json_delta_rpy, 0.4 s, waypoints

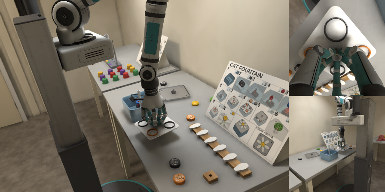R 278 -158 82, 0 0 -100, 98 -18 0, 20, tips 0 -17 146, 16 -5 146, 11 15 147, -11 14 146, -16 -6 146. Base. Camera -122 -983 686, 36 82 -45, 87 -46 -14

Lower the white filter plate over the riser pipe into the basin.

{"arm": {"position": {"x": 11.8, "y": 45.3, "z": 50.0}, "rotation": {"roll": -0.1, "pitch": 0.1, "yaw": -1.4}, "grip": 0.03, "thumb": {"thumb_x": 0.0, "thumb_y": 15.0, "thumb_z": -9.0}, "index": {"index_x": -20.0, "index_y": 5.0, "index_z": -13.0}, "middle": {"middle_x": -15.0, "middle_y": -19.0, "middle_z": -16.0}, "ring": {"ring_x": 13.1, "ring_y": -18.0, "ring_z": -13.1}, "little": {"little_x": 22.0, "little_y": 10.0, "little_z": -16.0}}, "base": {"forward": 0.0, "left": 0.1, "turn_left": 0.0}}
